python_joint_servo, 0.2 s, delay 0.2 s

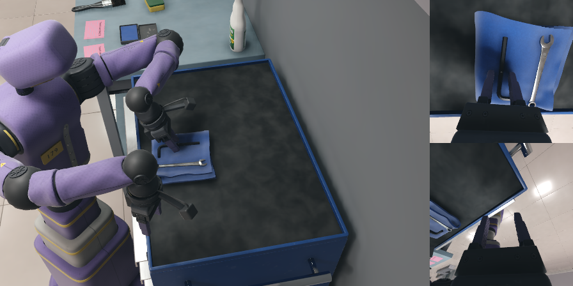R joints 114 11 -95 55 -74 100 -151, 449 -49 102, 0 0 -100, 26 -96 0, 44. L joints 114 62 -99 140 79 -98 -65, 310 200 32, 31 26 -91, 64 -77 0, 25. Torso joints 341. Camera 856 -388 906, -39 55 -74, 83 56 -1
right.servo_j([1.998, 0.198, -1.654, 0.964, -1.296, 1.740, -2.632])
right.gripper.move(0.044)
left.servo_j([1.985, 1.085, -1.735, 2.439, 1.375, -1.718, -1.128])
left.gripper.move(0.025)
torso.move(0.341)

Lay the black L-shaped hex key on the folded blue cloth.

right.servo_j([1.998, 0.198, -1.654, 0.965, -1.296, 1.740, -2.631])
left.servo_j([2.074, 1.137, -1.658, 2.435, 1.502, -1.786, -1.198])
